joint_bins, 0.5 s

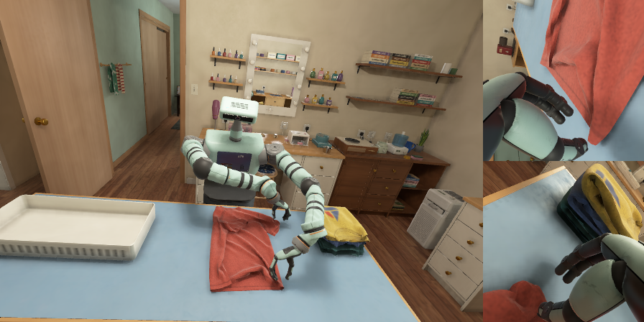R joints 111 13 -88 87 98 -46 27, 396 228 853, 0 0 -100, 7 100 0, 34, tips 12 16 104, 18 63 105, 3 63 105. L joints 85 44 -61 52 130 -67 -70, 716 154 848, 42 -3 -90, 7 100 0, 28, tips 13 -19 104, 18 -59 105, 4 -60 105. Torso joints 156. Base. Camera 1228 -114 1514, -90 13 -41, 9 99 11

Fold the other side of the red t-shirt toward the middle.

127 125 121 127 122 136 129 110 128 128 128 128 128 128 128 128 128 126 129 121 129 131 135 122 88 128 128 128 128 128 128 128 128 128 127 128 128 128
